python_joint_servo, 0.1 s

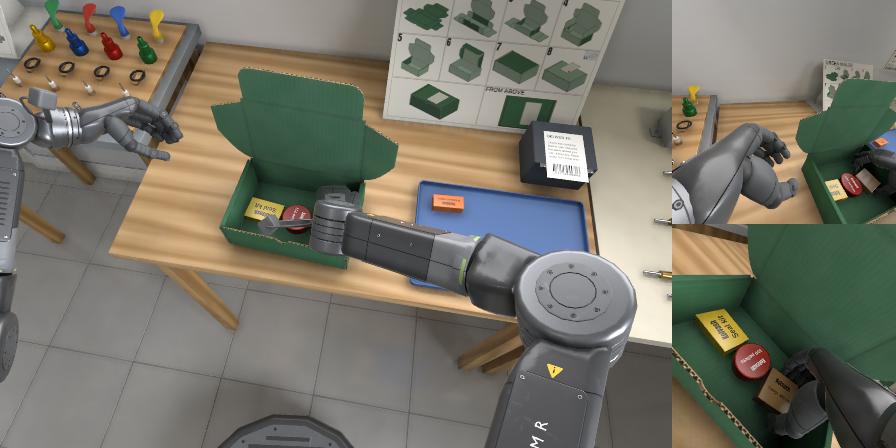R joints 94 29 -115 91 49 -52 81, 577 -113 821, 0 0 -100, 100 5 0, 57, tips 15 10 125, 21 82 125, 4 83 126, -13 82 121, -27 89 109. L joints 59 22 -16 62 71 -75 12, 651 168 968, -14 -71 -69, -98 20 0, 30, tips 15 -24 124, 21 -69 125, 4 -69 125, -12 -70 122, -27 -71 109. Torso joints 268. Base. Camera 213 -151 1528, 46 3 -89, 4 -100 -1
right.servo_j([1.642, 0.509, -2.000, 1.586, 0.861, -0.910, 1.410])
right.gripper.move(0.057)
right.move_thumb(0.015, 0.010, 0.125)
right.move_index(0.021, 0.082, 0.125)
right.move_middle(0.004, 0.083, 0.126)
right.move_ring(-0.013, 0.082, 0.121)
right.move_little(-0.027, 0.089, 0.109)
left.servo_j([1.034, 0.387, -0.287, 1.075, 1.240, -1.315, 0.202])
left.gripper.move(0.030)
left.move_thumb(0.015, -0.024, 0.124)
left.move_index(0.021, -0.069, 0.125)
left.move_middle(0.004, -0.069, 0.125)
left.move_ring(-0.012, -0.070, 0.122)
left.move_little(-0.027, -0.071, 0.109)
torso.move(0.268)
base.move(0.000, 0.000, 0.000)

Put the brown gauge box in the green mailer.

right.servo_j([1.663, 0.516, -1.990, 1.602, 0.885, -0.926, 1.395])
right.move_thumb(0.015, 0.011, 0.125)
right.move_ring(-0.013, 0.083, 0.121)
right.move_little(-0.028, 0.090, 0.109)
left.servo_j([1.033, 0.388, -0.287, 1.076, 1.240, -1.315, 0.202])
left.move_index(0.021, -0.070, 0.125)
left.move_middle(0.005, -0.069, 0.125)
left.move_little(-0.027, -0.072, 0.109)
